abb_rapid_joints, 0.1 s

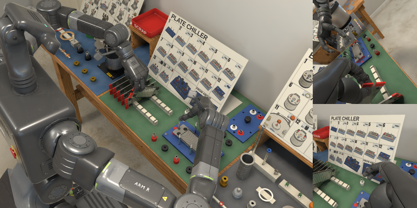R joints 68 65 -66 106 103 -44 28, 484 -176 159, -20 64 -74, 96 28 -2, 76, tips 15 1 124, 23 92 125, 7 92 125, -10 40 66, -22 39 60. L joints 89 44 -87 112 96 -55 -23, 416 58 127, 7 1 -100, -5 100 0, 0, tips 14 -39 124, 23 -53 125, 7 -54 125, -10 -40 58, -21 -40 53. Torso joints 251. Base. Camera -105 -747 1103, 41 53 -75, 79 -61 0
T_ROB_R: MoveAbsJ [68.4,64.8,-66.0,105.7,102.8,-44.3,27.6], vmax, fine, tool0;
T_ROB_R: g_MoveTo 75.9;
T_ROB_R: Set_thumb [14.8,1.3,124.4];
T_ROB_R: Set_index [23.4,92.2,125.2];
T_ROB_R: Set_middle [6.6,92.3,125.1];
T_ROB_R: Set_ring [-9.6,40.1,65.9];
T_ROB_R: Set_little [-21.7,38.7,59.8];
T_ROB_L: MoveAbsJ [88.6,43.9,-86.9,112.4,95.5,-54.8,-23.2], vmax, fine, tool0;
T_ROB_L: g_MoveTo 0.0;
T_ROB_L: Set_thumb [14.5,-39.4,124.3];
T_ROB_L: Set_index [23.4,-53.4,125.2];
T_ROB_L: Set_middle [7.0,-54.3,125.4];
T_ROB_L: Set_ring [-9.7,-40.4,58.4];
T_ROB_L: Set_little [-21.3,-40.2,53.0];
Set_torso [251.3];
Set_base [0.0,0.0,0.0];

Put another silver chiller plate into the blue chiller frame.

T_ROB_R: MoveAbsJ [64.5,62.9,-62.3,101.5,115.0,-44.4,19.1], vmax, fine, tool0;
T_ROB_R: g_MoveTo 76.3;
T_ROB_R: Set_thumb [14.8,1.0,124.4];
T_ROB_R: Set_index [23.4,92.4,125.2];
T_ROB_R: Set_middle [6.6,92.4,125.1];
T_ROB_R: Set_little [-21.1,39.1,59.7];
T_ROB_L: MoveAbsJ [91.7,40.5,-83.2,102.8,106.5,-62.4,-28.2], vmax, fine, tool0;
T_ROB_L: Set_thumb [16.0,-52.3,119.6];
T_ROB_L: Set_index [22.2,-47.9,123.0];
T_ROB_L: Set_middle [5.9,-48.1,122.3];
T_ROB_L: Set_ring [-10.0,-41.3,56.7];
T_ROB_L: Set_little [-21.1,-41.0,51.6];
Set_base [-0.1,-0.1,0.0];
